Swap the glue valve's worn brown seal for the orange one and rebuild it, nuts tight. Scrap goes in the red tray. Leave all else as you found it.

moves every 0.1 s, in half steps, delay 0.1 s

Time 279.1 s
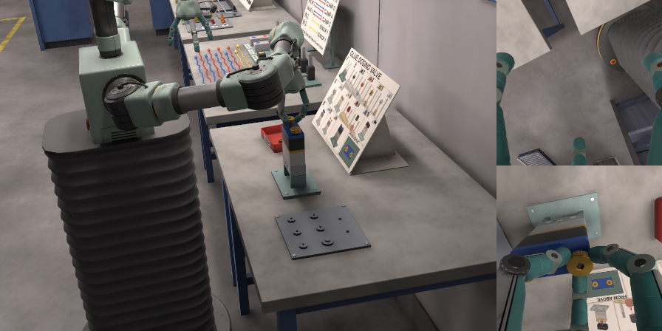C527 R518663650500600500550500586023t500481645i518510645m483510645e499613582 L441631759500600500526500403142t500582647i571459647m429459647e376574786

R499498498500500500500
hold
Rm518486489
hold
R499498498500500500500
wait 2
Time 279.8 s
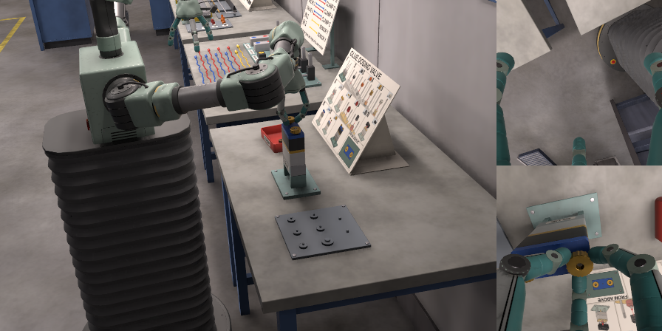C527 R518663650499600500551500586023t500481645i518510645m483510645e499613582 L441631759500600500526500403142t500582647i571459647m429459647e376574786

hold
R501498497501492497500t500512495i484493493m513490493
R501498497501480497500t500504498i495498498m504497498
R503498496499442498500t500499500i501500500m499500500
R501500497500404500500t500498500i502501500m498501500
R502500499500376500500t500497500i502501500m497502500
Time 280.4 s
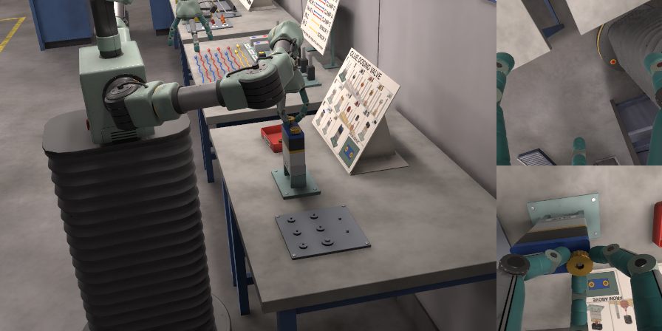C527 R518663650500600500541500591026t500480646i519511646m481510645e499612582 L441631759500600500526500403142t500582647i571459647m429459647e376574786

R499498498500368500500m498502500
R499496498500366500500m499501500
R496496497500366500500
R496496497500366500500i500500499
R498498496500366500500t500499500
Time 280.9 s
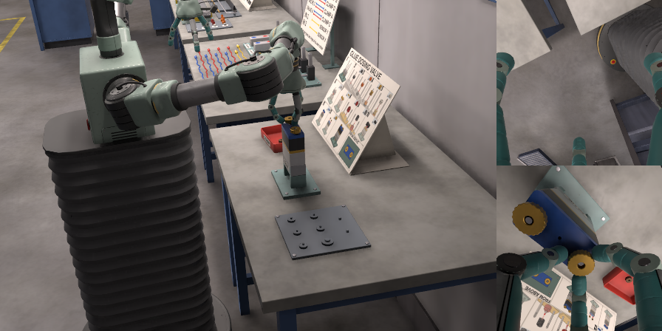C527 R518663650500600500448500586031t500477646i521512646m479512645e498607582 L442631759500600500526500403142t500582647i571459647m429459647e376574786

R498498496500366500500
R499498498500366500500t500497501i501501501m499501501
R497496499500366500500i502501501m498501501
R497496499500366500500
R496496497501366502500t500499500i501501501
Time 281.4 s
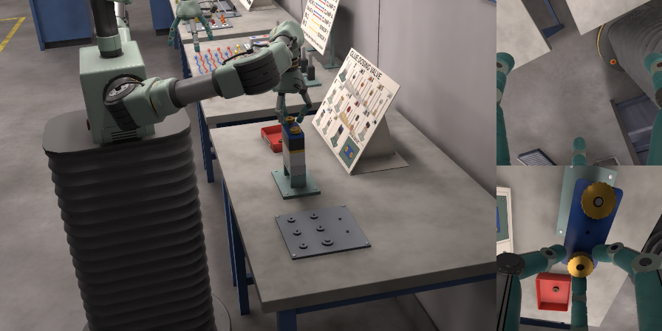C527 R518663650500600499400500502034t500475646i522513646m478512646e497603583 L442631759500600500526500403142t500582647i571459647m429459647e376574786

R499498498500366500500t500499500
R498498496500366500500m499501500
R499498498502366499500
R499496498501366502500
R499496498501366502500
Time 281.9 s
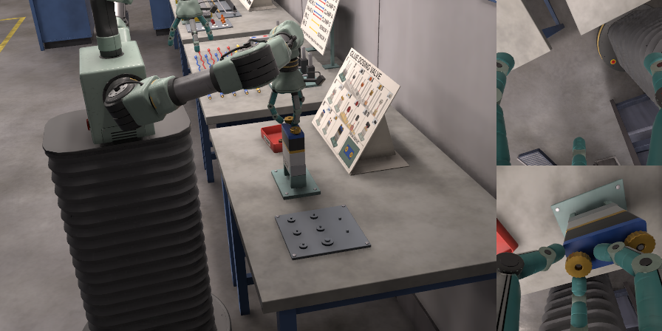C527 R518663650500600499445500416037t500473647i523514647m477513646e496600583 L441631759500600500526500403142t500582647i571459647m429459647e376574786

R498498496500366500500
R496498497502366499500
R496498497502366499500
R499496498500366500500
R499496498500366500500
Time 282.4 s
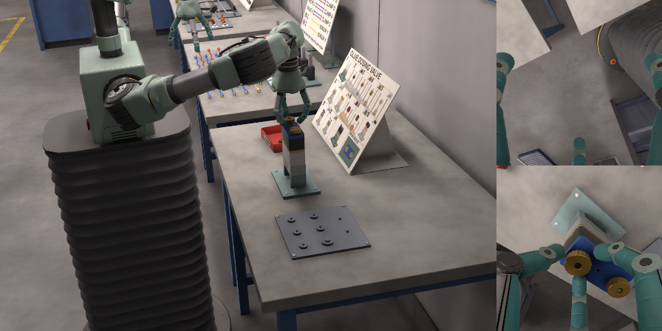C527 R518662650500600500542500409037t500473647i523514647m477514646e495598583 L441631759500600500526500403142t500582647i571459647m429459647e376574786

R499498498500364500500
R499498498500364500500
R498498496500366500500
R496496497500366500500
R496498497500374500500
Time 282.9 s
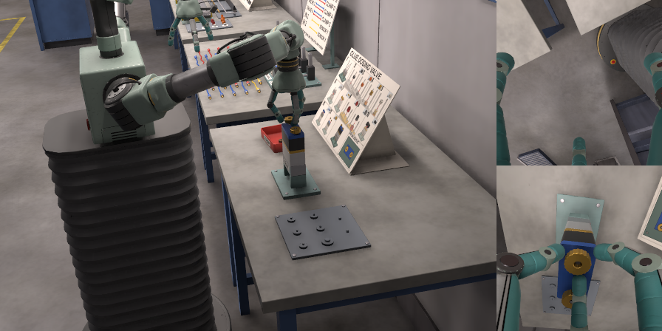C527 R518662650500600500599500488037t500473647i523514647m477514646e494595584 L441631759500600500526500403142t500582647i571459647m429459647e376574786

R499498498500410500500
R499498498500454500500
hold
hold
hold
